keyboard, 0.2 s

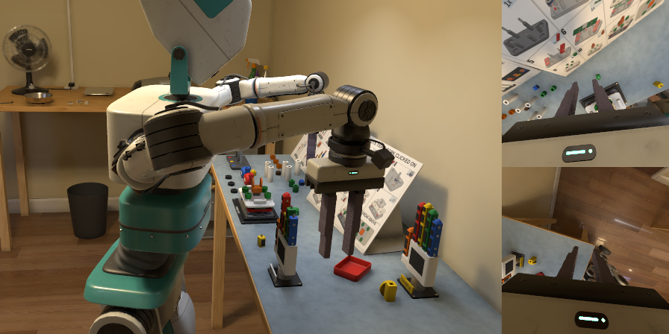R 174 435 853, -1 100 0, -94 -1 -34, 36. L 221 530 1651, 0 100 0, -19 0 -98, 36. Base. Camera 1553, 2 32 95, 100 -5 0

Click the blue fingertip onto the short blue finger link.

B 0 0 4.4
